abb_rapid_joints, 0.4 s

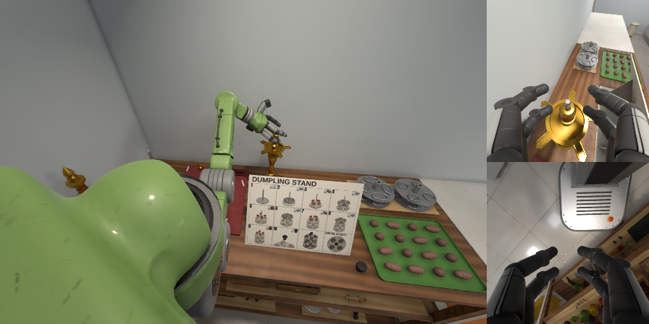R joints -10 -53 23 114 148 102 69, 192 -176 742, 0 0 -100, 0 100 0, 29, tips 18 -23 147, 18 23 146, -18 23 146, -18 -23 147. L joints 46 32 44 43 93 -119 71, 635 491 1143, 71 -41 -58, -50 -87 0, 59, tips 19 38 147, 18 -37 147, -18 -32 145, -18 33 146. Torso joints 736. Base. Head 50 42. Camera 86 66 1590, 48 57 -67, 77 -64 0
T_ROB_R: MoveAbsJ [-10.5,-53.3,23.4,114.5,148.3,102.0,68.8], vmax, fine, tool0;
T_ROB_R: g_MoveTo 29.4;
T_ROB_R: Set_thumb [18.4,-22.8,146.6];
T_ROB_R: Set_index [18.4,22.6,146.3];
T_ROB_R: Set_middle [-18.4,22.6,146.3];
T_ROB_R: Set_ring [-18.4,-22.6,146.6];
T_ROB_L: MoveAbsJ [46.4,31.9,44.2,42.8,93.3,-118.7,71.1], vmax, fine, tool0;
T_ROB_L: g_MoveTo 59.3;
T_ROB_L: Set_thumb [18.6,37.9,146.5];
T_ROB_L: Set_index [18.4,-37.4,146.7];
T_ROB_L: Set_middle [-18.4,-31.9,144.8];
T_ROB_L: Set_ring [-18.4,33.1,145.7];
Set_torso [736.1];
Set_base [0.0,0.0,0.0];
Set_head [49.9,42.0];

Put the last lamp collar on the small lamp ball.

T_ROB_R: Set_thumb [18.4,-23.0,146.6];
T_ROB_R: Set_index [18.4,22.8,146.3];
T_ROB_R: Set_middle [-18.4,22.8,146.3];
T_ROB_R: Set_ring [-18.4,-22.7,146.5];
T_ROB_L: MoveAbsJ [47.0,31.9,44.8,42.5,94.0,-119.6,71.6], vmax, fine, tool0;
T_ROB_L: g_MoveTo 62.1;
T_ROB_L: Set_thumb [18.6,39.2,146.5];
T_ROB_L: Set_index [18.4,-39.4,146.6];
T_ROB_L: Set_middle [-18.4,-38.7,146.6];
T_ROB_L: Set_ring [-18.4,38.2,146.0];
Set_base [0.1,0.0,0.0];
